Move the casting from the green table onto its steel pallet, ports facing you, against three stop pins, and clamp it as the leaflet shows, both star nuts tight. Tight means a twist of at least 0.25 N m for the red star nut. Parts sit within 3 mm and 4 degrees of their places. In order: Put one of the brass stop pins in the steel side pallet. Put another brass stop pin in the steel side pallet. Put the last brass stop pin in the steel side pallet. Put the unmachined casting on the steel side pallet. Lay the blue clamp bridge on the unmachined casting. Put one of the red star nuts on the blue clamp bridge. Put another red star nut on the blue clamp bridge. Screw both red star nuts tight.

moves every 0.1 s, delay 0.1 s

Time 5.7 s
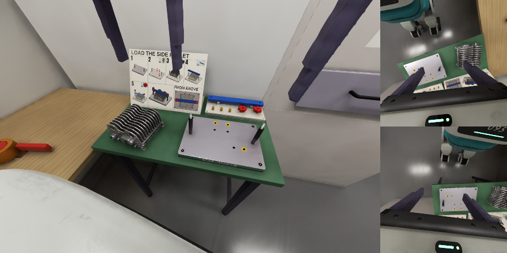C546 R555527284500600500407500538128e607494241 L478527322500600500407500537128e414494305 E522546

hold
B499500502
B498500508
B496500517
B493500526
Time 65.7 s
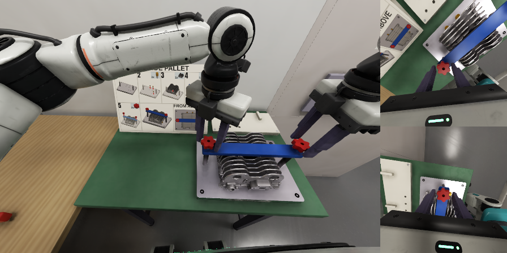C546 R583578304500600501517501401051e635526253 L515578307500600500591500459050e441521296 E496546

R500500500500442500500 L500500500500443500500
R500500500500442500500 L500500500500442500500
R500500500500442500500e500499500 L500500500500443500500e499491498
R500500500500442500500 L500499500500443500500
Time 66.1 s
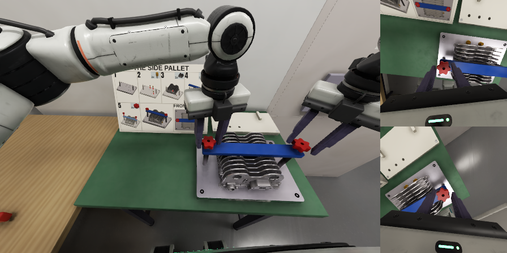C546 R583578304500600500588500452051e635526253 L515578307500600500590500544050e441518295 E496546

R500499500500442500500 L500499500500443500500
R500500500500442500500 L500501500500443500500e500491497
R500500500500442500500 L500500501500443500500
R500500500500442500500e500500500 L500500500500443500500
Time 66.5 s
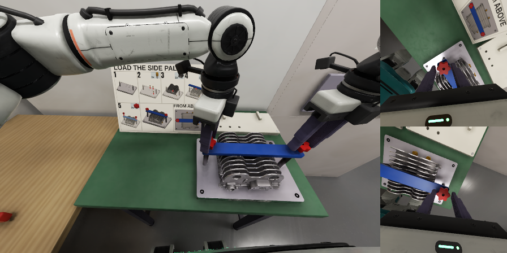C546 R583578305500600500592500538051e635527253 L515578307500600500523500597050e441514294 E496546

R500500500500443500500 L500500500500443500500
R500500500500443500500 L501500500500443500500e502488496
R500500500500442500500 L501500500500443500500
R500500500500442500500 L500500500500443500500e502487495
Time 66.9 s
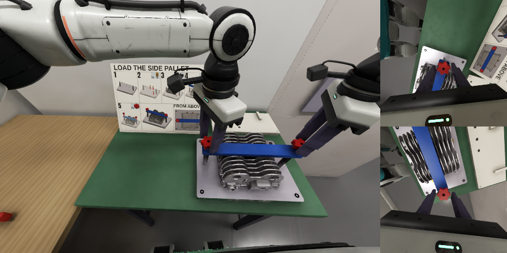C546 R582578305500600500528500596051e635528253 L515578307500600501439499580050e441509292 E496546

R499500500500442500500 L500500500500443500500
R499500500500442500500e500498499 L500500500500443500500
R500500500499442500500 L500500499500443500500e502486493
R500500501500442500500 L500499500500442499500
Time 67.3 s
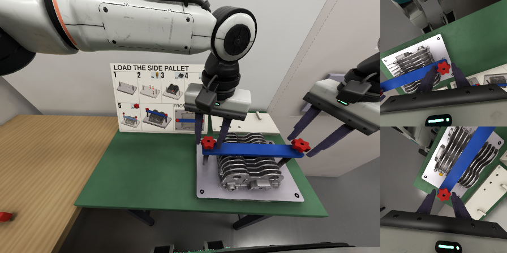C546 R582578305500600500443500582051e635527253 L515578307499600500400499504050e443503289 E496546

R501501500500442500500 L500499500500443499500e502485492
R501500500500442499500 L499500500500443500500
R500499500500442499500 L500500499500443500500
R500500500500442500500 L500500499500443500500e505485491
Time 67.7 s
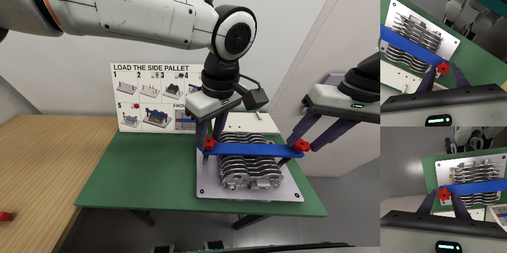C546 R582578305501600500400501507051e635528254 L515578307499600500434500425050e444497286 E496546

R500501500500446500500 L500500500500447500500
R500500500500467500500 L500500500500467500500
hold
R500500500500499500500
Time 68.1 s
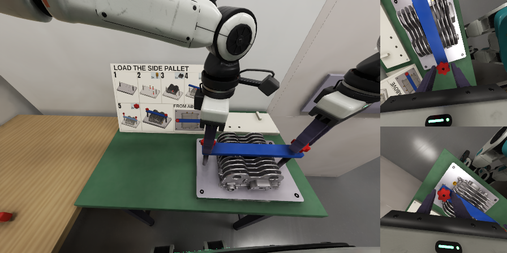C546 R582578304500600500410500456051e635528254 L515578306499600500480499402050e446493284 E496546

hold
R500500500500501500460 L500500500500500500460
R500500500500502500460 L500500501500502500460
R500500500500508500460 L500500501500508500460
R500500500500528500460 L500500500500528500500e497505503
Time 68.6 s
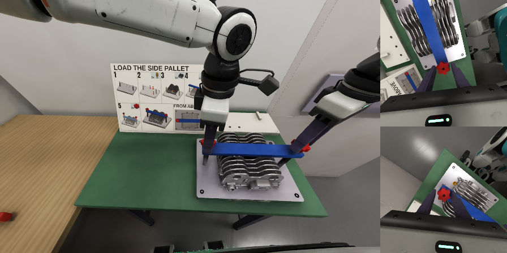C546 R582578304500600500409500459041e635529254 L515578307499600500476499403050e445494284 E496546

R501500501500548500490e500497499 L500500500500548500500
R501500501500556500490 L500501499500556500490
R501500501500558500490 L500501499500558500490
R502501501500559500500 L501501499499558500490e496515508
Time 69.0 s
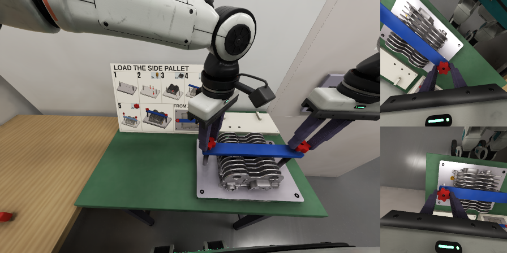C546 R582578304500600500404500528040e635528253 L515578307500600501418500442040e443500288 E496546

R502501500500559500500 L500501499499558500500
R502500500500559500500e500497498 L500501499500558501500
R502500500500559500500 L500501499500558501500
R502500500500558500500 L500501499499558501500e499513506
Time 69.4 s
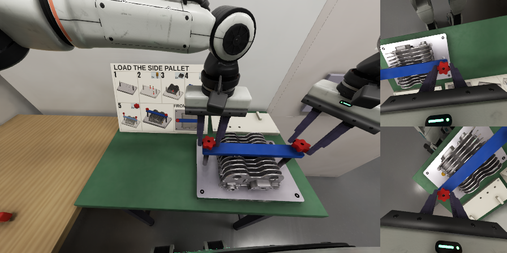C546 R582578305500600500463500593040e635527253 L515578307500600501404500528040e441506291 E496546

R502500500500558500500 L500501499500558501500
R502500500500559500500 L500501499500558501500e500511504
R502500500500559500500 L500501499500558501500
R502501500500558500500 L500501499500558501500e500511504
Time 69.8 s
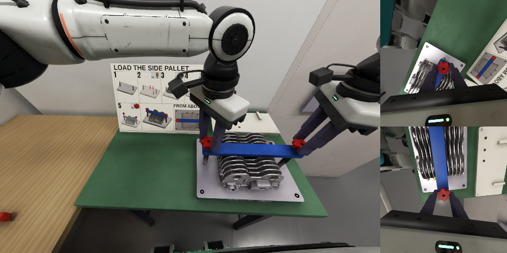C546 R582578305500600500549500587040e635527253 L515578307500600500461500592040e441511293 E496546

R502501499500558500500 L500501499500558501500
R502501499500559500500 L500501499500558500500e500509503
R502501499500559500500 L500501499500558500500
R501500499500558500500e501497497 L500501499500558501500
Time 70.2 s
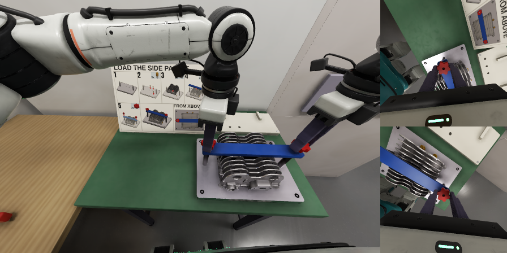C546 R582578305500600500599500516040e635527253 L515578307500600500548500588040e441516294 E496546

R501500499500558500500 L500501499500558500500
R501500499500559500500 L500501500500558500500e500507502
R501500499500559500500 L500501500500559500500
R501500499500558500500 L501501500500558500500
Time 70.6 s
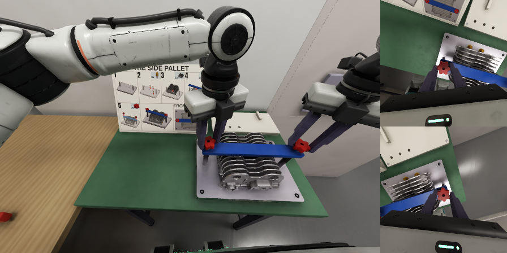C546 R583579305500600500574500433040e635526253 L515578307500600500598500517040e441520295 E496546

R500500499500558500500 L501501500500558500500e501506501
R500500500500558500500 L501501500500558500500
R500500500500554500500 L500501500500554500500
R500500500500533500500e500498499 L500501500500533500500
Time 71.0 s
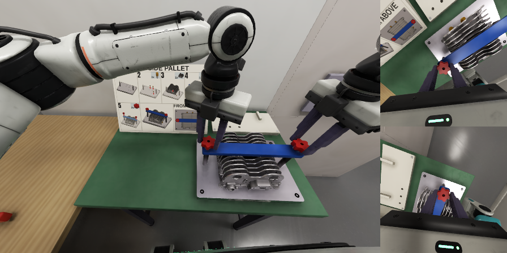C546 R583578304500600500505500400040e635526253 L515578307500600500582500443040e441522296 E496546

R500500500500511500500 L501501500500511500500
L501501500500502500500
hold
R500500500500500500514 L501501500500499500515
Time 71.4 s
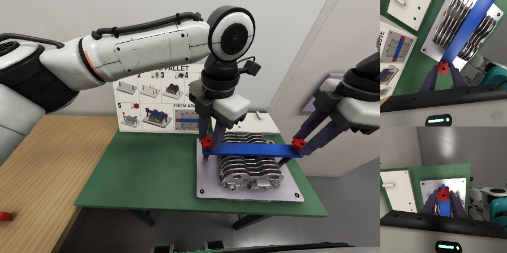C546 R583578304500600500476500403040e635526253 L515578307500600500561500421040e442523296 E496546

R500500500500498500510 L500501499500497500510
R500500500500492500500 L500501499500492500500
R500500501500472500500 L500501499500472500500e499494499
R500499501500452500500 L500500500500452500500
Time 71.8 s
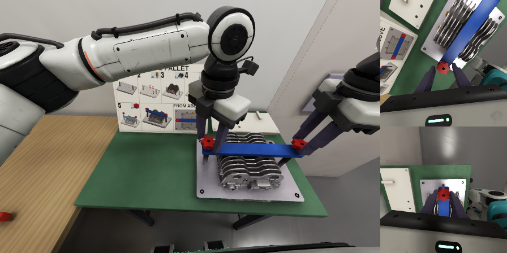C546 R583578304500600500496500400040e635526253 L515579306500600500576500435050e441522296 E496546

R500499500500444500500 L500499501500443500500
R500500500500442500500 L500500501500442500500e499492498
R500501500500442500500e500498499 L500500500500442500500
R500500500500442500500 L500499500500442500500
